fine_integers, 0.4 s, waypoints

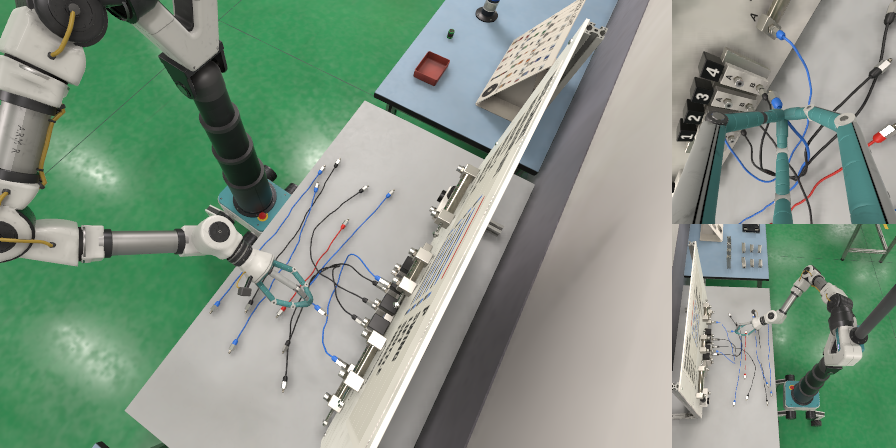R 563 -289 131, 81 10 -58, -58 -8 -81, 0, tips 0 -4 197, 4 3 198, -6 1 198. Base. Camera 709 -396 1038, -22 33 -92, 81 59 2
56299,-28873,13109,-17388,15292,-7911,0,0,-439,19701,432,256,19815,-625,83,19786,0,0,0

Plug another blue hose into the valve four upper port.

61386,-25355,13742,-17416,15253,-7880,1851,0,979,19106,-1671,-994,18731,1540,-847,18766,-9,1,-2
